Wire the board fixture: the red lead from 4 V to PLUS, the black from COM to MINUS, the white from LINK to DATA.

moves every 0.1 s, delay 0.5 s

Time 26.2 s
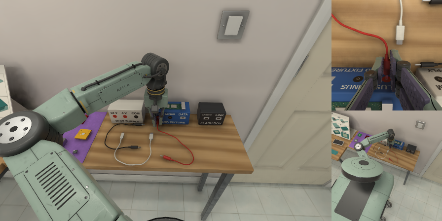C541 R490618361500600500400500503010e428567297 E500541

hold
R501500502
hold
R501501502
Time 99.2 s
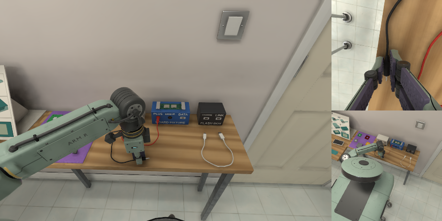C541 R476625320500600500483500598010e411570258 E500541

R525499490500486500500e509484518
R524499491500485500500
R522498493500485500500
R518498497500485499500
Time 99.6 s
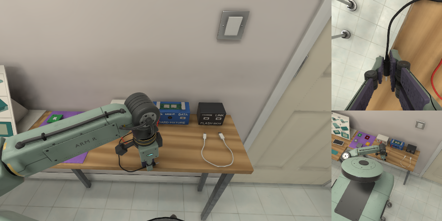C541 R486624314500600500461500592010e412566262 E500541

R514497501500485499500
R513496505500484499500
R512496512500484500500
R511497518500484500500e510496519
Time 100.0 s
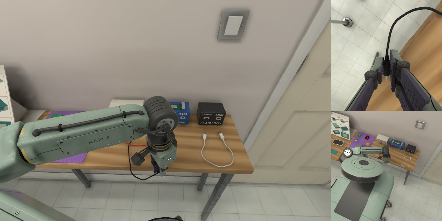C541 R496624310499600500442500582010e416559270 E500541

R510496522500484500500e509506522
R510495524500484500500
R508496526500485500500
R506497527501485500500
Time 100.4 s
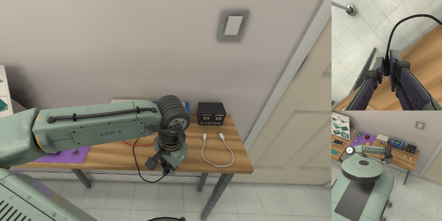C541 R503622310500600500425500567010e420554276 E500541

R503497525501486500500e506504514
R501497522501488500500e503513514
R497499522500490500500
R494499524500491500500
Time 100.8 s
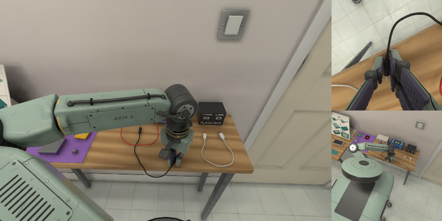C541 R508620318500600499412500547010e424553285 E500541

R492498524501492500500
R491499523501492500500
R491499524500492500500
R492499525500492500500
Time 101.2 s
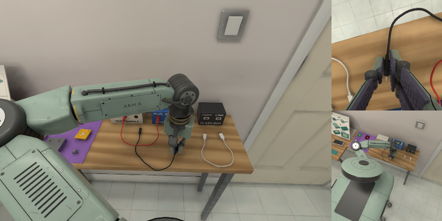C541 R509619329500600499404500528010e427556291 E500541

R494499524501493500500
R496499523501494500500e507497507
R498500520
R499501518500498501500
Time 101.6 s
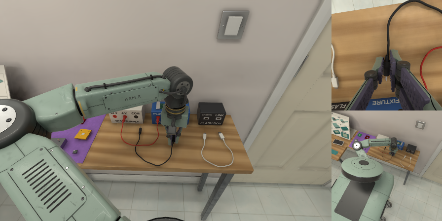C541 R506619339500600500401500515010e428557293 E500541

R499501515
R500500510501499500500
R500499505
hold
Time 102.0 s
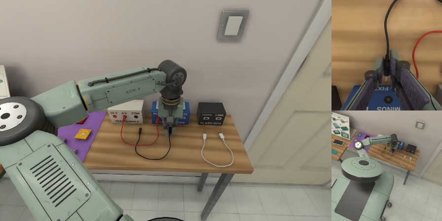C541 R503618350500600499400501504010e430557296 E500541

R500500500
hold
hold
R500500502
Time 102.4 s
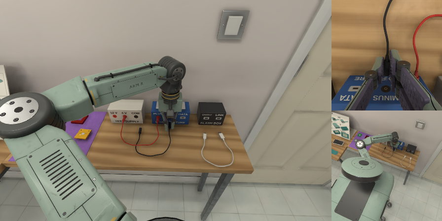C541 R503619356500600499400500502010e433558299 E500541

R501499503
R501499503
R501499503
R501499503
R500500503
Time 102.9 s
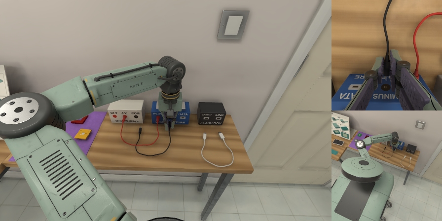C541 R503619356500600500400500502010e433558299 E500541

R500500502
hold
hold
hold
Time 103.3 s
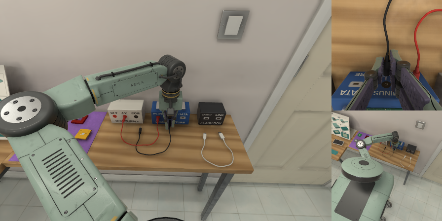C541 R503618358500600500400500502010e434558300 E500541

hold
R500500501
R500500502
R500500503
R500500503
R500500502
R500500502
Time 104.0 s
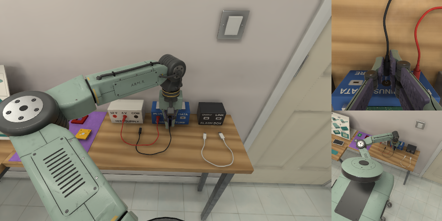C541 R504618359500600500400500502010e434558301 E500541

R500500503
hold
hold
hold
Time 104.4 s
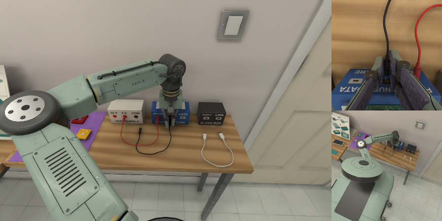C541 R504618360500600500400500502010e434558301 E500541

R500500502
hold
hold
R501501502
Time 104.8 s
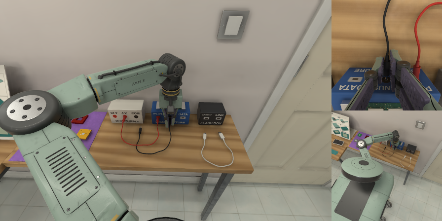C541 R503618360500600500400500502010e435558302 E500541

hold
hold
R500500502
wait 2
R501501502
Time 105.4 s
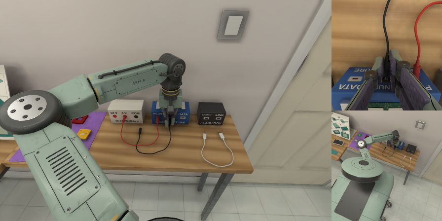C541 R503618361500600500400500502010e435558302 E500541

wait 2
R500501502
hold
R501501502
R501501502
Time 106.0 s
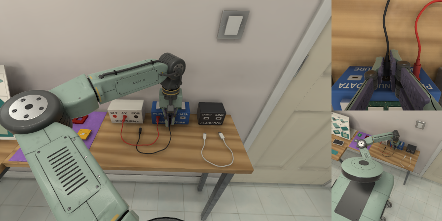C541 R503618361500600500400500502010e435558302 E500541

R500501502
R500501503500500500500
hold
R500501503
R500500503
hold
R500500504
hold
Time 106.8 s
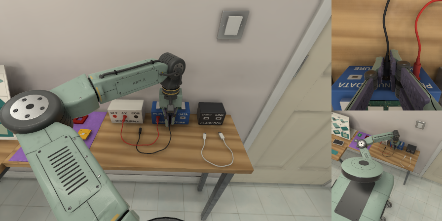C541 R503618362500600499400500502010e435558303 E500541

R500500504
R500500505500500500500
hold
R500501505500500500500
R500501505
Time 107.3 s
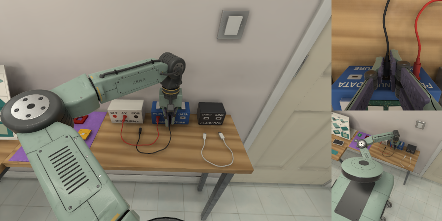C541 R503618362500600499400500502010e436558303 E500541

R500500505500500500500
hold
R500500504500499500500
hold
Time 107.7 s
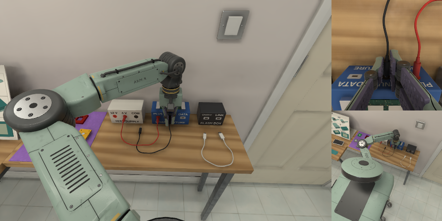C541 R503618362500600498400500502010e436559304 E500541

R500500504500500500500
R500500505
R500501505500500500500
R500501505
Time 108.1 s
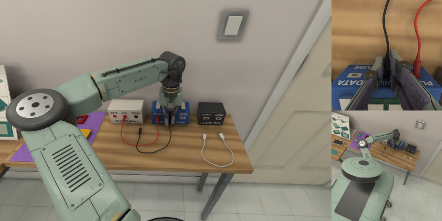C541 R503618363499600497400500502010e437559304 E500541

R500501505500500499500
R500500505
R500500505500499500500
R500501501500500500500
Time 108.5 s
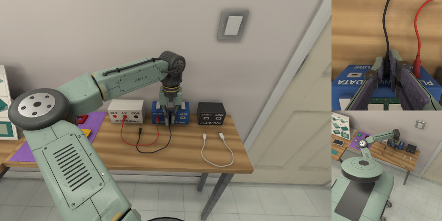C541 R503618363499600496400499502010e437559305 E500541

hold
hold
hold
hold
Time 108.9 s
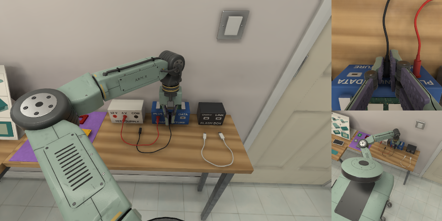C541 R504618363500600494400500502010e437559305 E500541

hold
R500501500
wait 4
R500501499
hold
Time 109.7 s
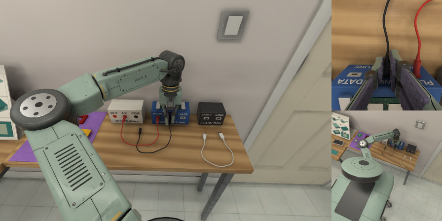C541 R503618363500600494400500502010e437559305 E500541

hold
R500500498
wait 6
R500500500500500500500
hold
hold
hold
R500500500500500500514
hold
hold
hold
hold
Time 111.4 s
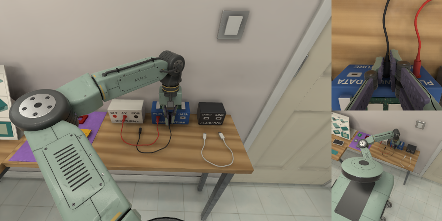C541 R503618363500600495400500502010e437559305 E500541

hold
R500496497
R500491495501500500500
R499486494503501500500
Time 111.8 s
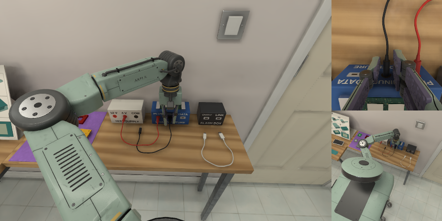C541 R503618363500600495400500502024e437559305 E500541

R498484494504501500500
R495488494
R491493494501500500500
R484497495
R477498495e487498483
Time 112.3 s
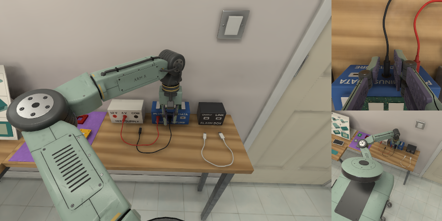C541 R504616362500600496400500502024e437559304 E500541

R473499495500500500500
R472500496
R473500496
R475499496
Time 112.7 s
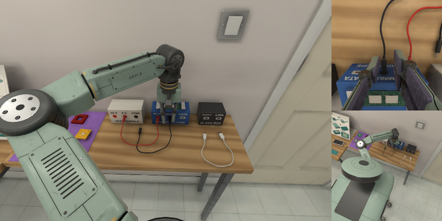C541 R501611359500600500400500503024e434556300 E500541

R476502496e490501485
R477506497
R478511498
R479514498
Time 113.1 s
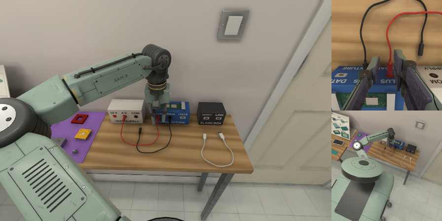C541 R490610357500600500400500503024e428557292 E500541

R482516498
R485516497
R490513498
R493509500
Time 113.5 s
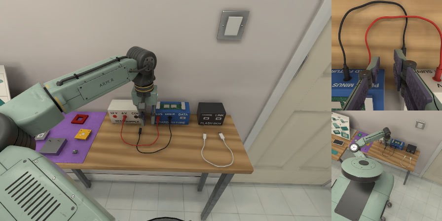C541 R480611356500600500400500503024e423558286 E500541

hold
hold
R500500500
hold
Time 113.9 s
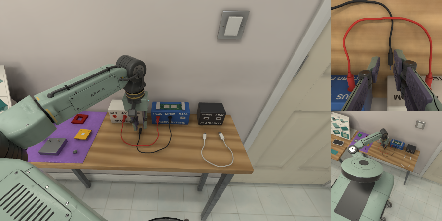C541 R472618355500600500400500503024e420563281 E500541

hold
R500502501e501497500
R500503501
R500505501
R500507501500499500500
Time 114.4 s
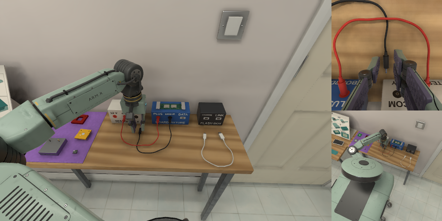C541 R470620355500600500400500503024e419564281 E500541

R500510501
R500510501
R500510501500499500500
R500509501
R500506501
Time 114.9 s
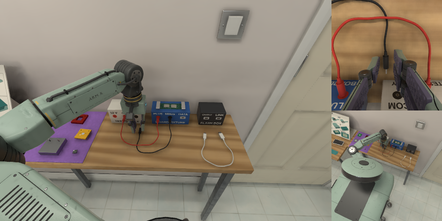C541 R470621355500600500400500503024e419564281 E500541

R500503500
hold
hold
R500500500500500500476
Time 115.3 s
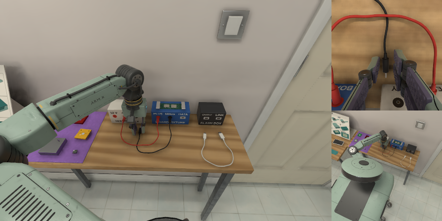C541 R470625356500600500400500502024e419566281 E500541

hold
hold
hold
hold
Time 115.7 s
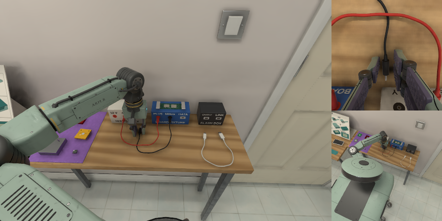C541 R470627356500600500400500501024e419567282 E500541

hold
hold
hold
hold
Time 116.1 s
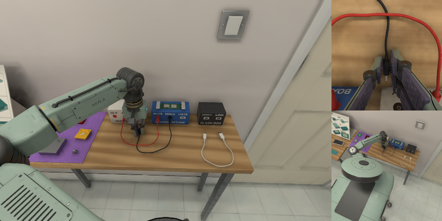C541 R470627356500600500400500501011e419567282 E500541

hold
hold
hold
R500498500
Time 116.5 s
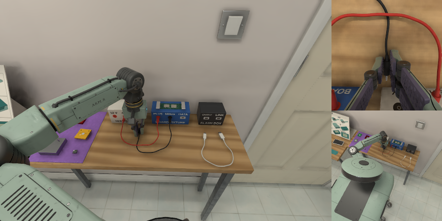C541 R470627356500600500400500501010e419567282 E500541

R500496500
R499494500
R499492500
R498491500
R497490500
R495490500e500493497
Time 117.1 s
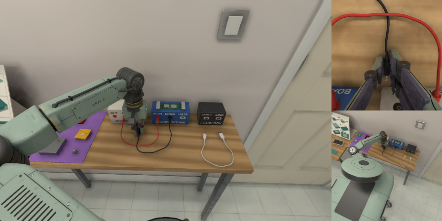C541 R470627356500600500400500501010e419567281 E500541

R494490501
R493491502
R493492503
R494494504
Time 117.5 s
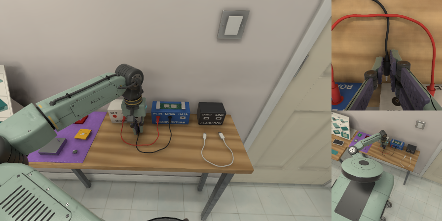C541 R470624356500600500400500501010e419566281 E500541

R496496505
R498498505
R499499505
hold
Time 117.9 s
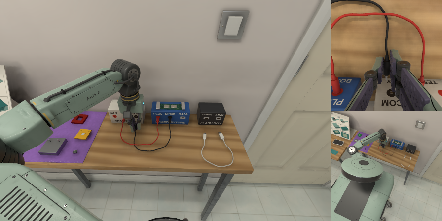C541 R467620356500600500400500501010e419564280 E500541

hold
hold
hold
hold
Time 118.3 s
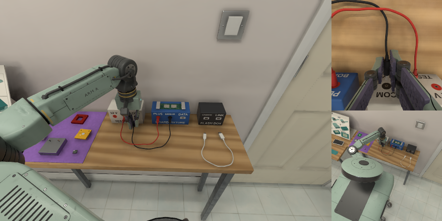C541 R466618358500600500400500501010e419563281 E500541

R500500501
R500500503
R501500504
R501500503
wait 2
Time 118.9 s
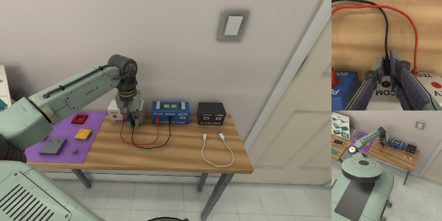C541 R465618359500600500400500501010e419563281 E500541

hold
R500500501
R500500502
R500500502
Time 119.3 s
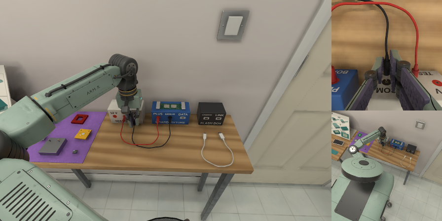C541 R466618360500600500400500501010e420563282 E500541

R500500502
R500500502
R500500503
hold
R501500502
R501500502
